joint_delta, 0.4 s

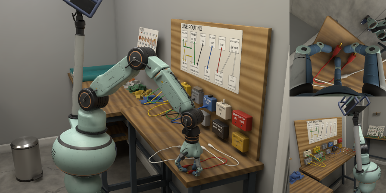R joints 56 42 90 9 44 -158, 294 -467 0, 0 0 -100, -9 100 0, 33, tips 0 -25 133, 21 13 133, -21 12 133. Torso joints 280. Base. Camera -290 -1508 714, 33 90 -29, 94 -35 -2

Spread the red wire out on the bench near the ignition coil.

R505498506501497485498t500504500i498499500m503498500
